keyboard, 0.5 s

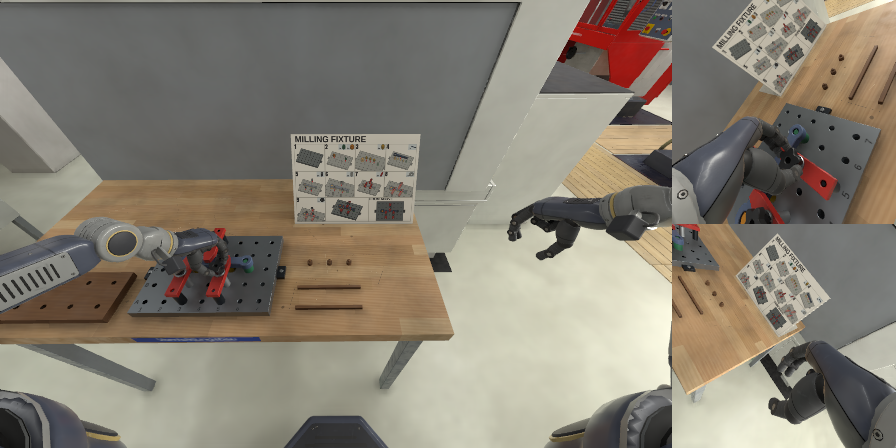R 396 389 321, 0 100 0, -44 0 90, 41, tips 15 19 124, 24 74 125, 7 75 126, -10 40 66, -21 39 60. L -306 516 357, -1 100 0, -50 0 -87, 23, tips 25 -27 124, 23 -65 125, 5 -66 125, -10 -42 56, -22 -42 51. Base. Head 0 46. Camera 1482, 0 72 70, 100 0 0

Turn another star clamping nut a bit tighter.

L> d1 e40 x17 thumb -2 0 -1 ring 0 -1 -1
